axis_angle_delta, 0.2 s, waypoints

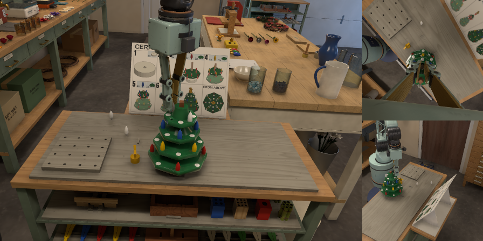R 462 -385 222, 0 0 -100, 71 -70 0, 13. Camera -282 -390 613, 85 -3 -52, 0 -100 6

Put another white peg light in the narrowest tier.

rotation: -0.89 0.45 0.00 0.5; gripper: 2.7
